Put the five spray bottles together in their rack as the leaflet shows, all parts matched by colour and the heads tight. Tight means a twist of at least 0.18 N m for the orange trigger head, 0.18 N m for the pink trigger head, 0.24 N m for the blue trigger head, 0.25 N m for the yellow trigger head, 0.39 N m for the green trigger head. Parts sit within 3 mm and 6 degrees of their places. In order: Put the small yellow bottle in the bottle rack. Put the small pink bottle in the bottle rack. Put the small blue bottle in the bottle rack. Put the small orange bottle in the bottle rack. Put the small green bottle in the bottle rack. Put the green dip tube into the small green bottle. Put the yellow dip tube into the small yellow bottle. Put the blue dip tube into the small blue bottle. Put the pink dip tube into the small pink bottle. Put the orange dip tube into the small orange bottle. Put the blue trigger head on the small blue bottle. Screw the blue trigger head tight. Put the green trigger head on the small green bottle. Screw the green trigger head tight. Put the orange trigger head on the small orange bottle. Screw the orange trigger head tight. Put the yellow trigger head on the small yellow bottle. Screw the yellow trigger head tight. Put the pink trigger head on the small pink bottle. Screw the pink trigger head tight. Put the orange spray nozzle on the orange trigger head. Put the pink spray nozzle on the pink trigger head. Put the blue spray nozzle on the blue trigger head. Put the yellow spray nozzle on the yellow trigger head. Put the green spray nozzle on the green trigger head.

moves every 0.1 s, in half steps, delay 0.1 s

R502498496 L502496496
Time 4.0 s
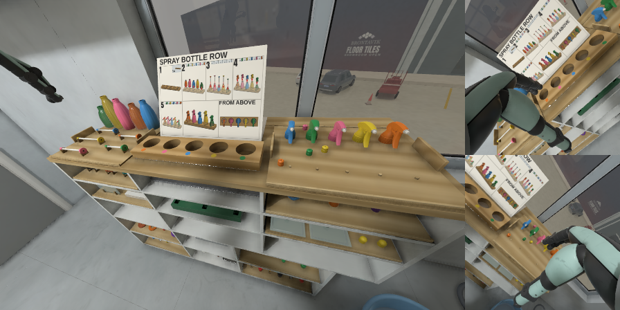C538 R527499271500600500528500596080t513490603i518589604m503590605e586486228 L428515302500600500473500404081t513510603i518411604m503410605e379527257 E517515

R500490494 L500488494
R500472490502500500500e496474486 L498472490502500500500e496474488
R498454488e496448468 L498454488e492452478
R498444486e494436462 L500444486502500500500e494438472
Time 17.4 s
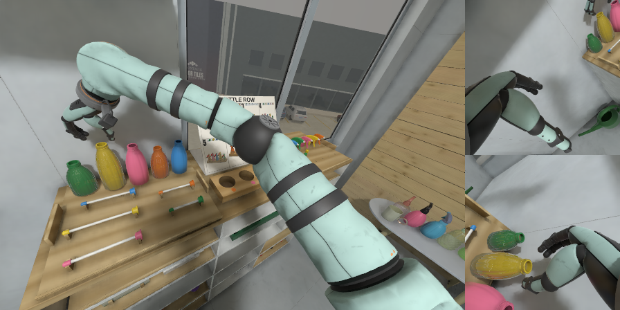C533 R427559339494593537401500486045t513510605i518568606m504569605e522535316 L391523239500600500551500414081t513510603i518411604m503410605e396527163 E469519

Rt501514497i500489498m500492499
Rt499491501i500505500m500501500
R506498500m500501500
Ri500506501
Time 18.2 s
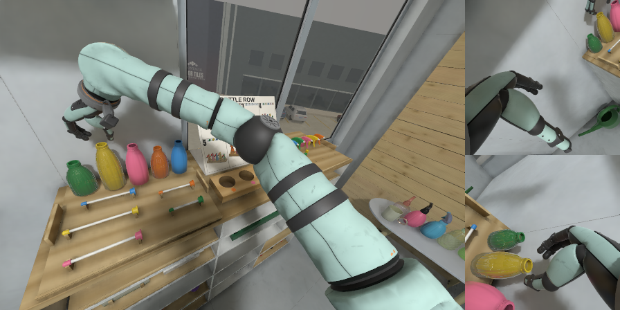C533 R427559339494593537401500486039t512514604i518566605m503565605e522535316 L391523239500600500551500414081t513510603i518411604m503410605e396527163 E469519

R492530510500502498500
R493534512t501502500i500498500m500499500
R496528510t501505500i500497500
R500518506t500501500i500498500
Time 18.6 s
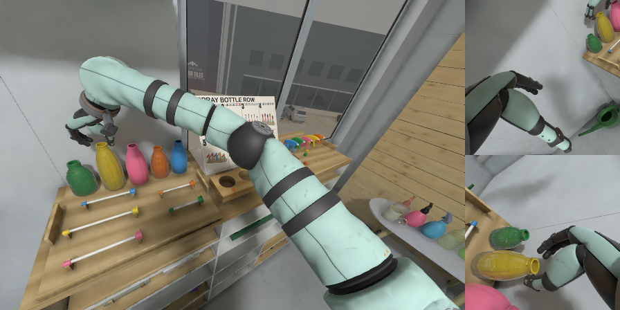C533 R424566342496593537401501487038t512514604i518565605m503565605e519539316 L391523239500600500551500414081t513510603i518411604m503410605e396527163 E469519

R502506502
hold
hold
Rt500503500i500497500m500498500
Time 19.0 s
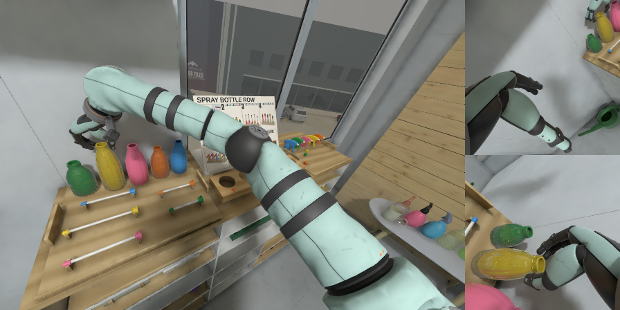C533 R424568343496593537401501487036t512515604i518563605m504564605e519540316 L391523239500600500551500414081t513510603i518411604m503410605e396527163 E469519

Rt500505500i500495500m500496500
Ri500495500m500496500
Rt500504500i500495500m500496500
Rt500504500i500495500m500496500
Rt500504500i500495500m500496500
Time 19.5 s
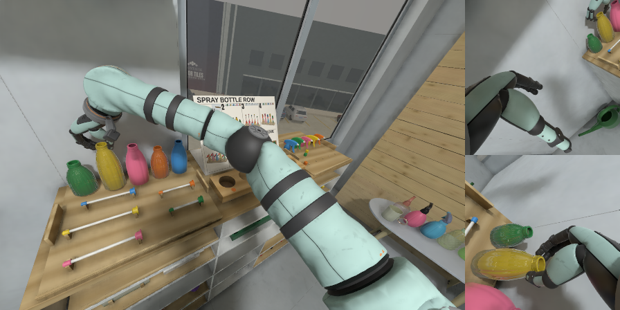C533 R424568343496593537401501487025t513520605i518557605m504559605e519540316 L391523239500600500551500414081t513510603i518411604m503410605e396527163 E469519

Rt500502500i500499500m500496500
Rt500499500m500496501
Rm500496501
Rm500495500
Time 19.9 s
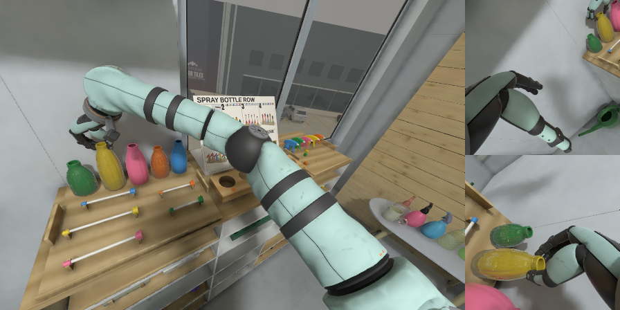C533 R424568343496593537401501487022t513521605i518556606m504555605e519540316 L391523239500600500551500414081t513510603i518411604m503410605e396527163 E469519

Rt500504499i500498499m500499499
Rt501509498i500495499m500499499
R504496498t501508498i500496499
R504484498i500496499m500498499
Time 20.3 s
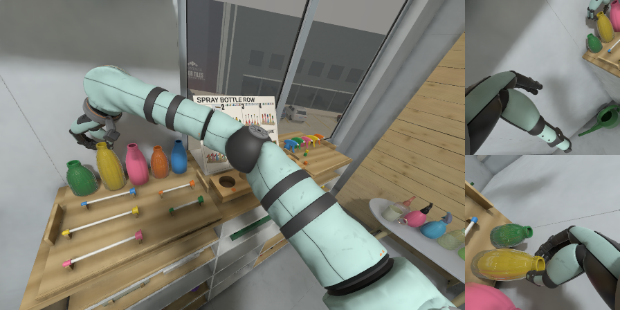C533 R424568343496593537401501487020t513521604i518555605m503554605e519540316 L391523239500600500551500414081t513510603i518411604m503410605e396527163 E469519

R506468496t500507499i500495499
R513452487t500508499i500494499m500497499
R523444481500504500500
R545454468500510500500
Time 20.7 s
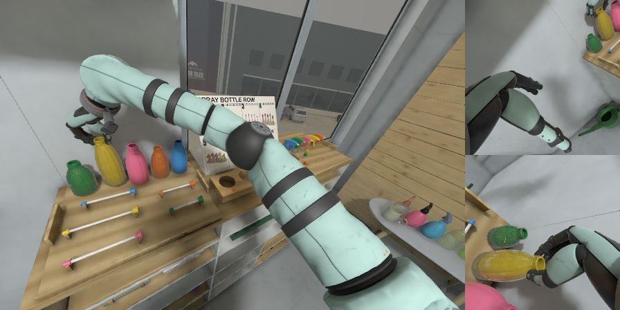C533 R426561341496593537401501487020t513522605i518555606m503554605e521535315 L391523239500600500551500414081t513510603i518411604m503410605e396527163 E469519

R568472453500512500500t501509498i499494498e571470523
R584486444500516500500t501510498i499493498e587464520
R591496438500518500500t501512497m500496499e585468514
R591496436498518498500
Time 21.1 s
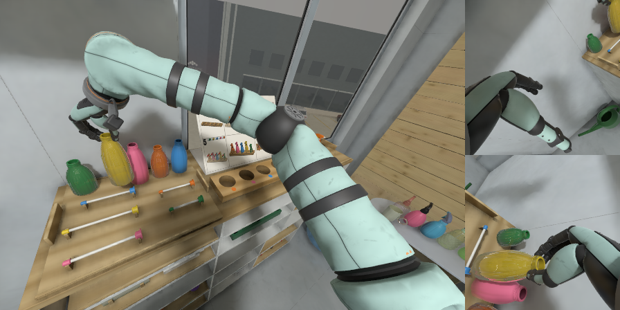C533 R441555331499592539400500498019t513522605i518554605m503553605e540527320 L391522238500600500551500414081t513510603i518411604m503410605e396527162 E469519

R591496442498520498500
R593496468498520498500t501511497
R594498496498518498500
R595498524498518498500
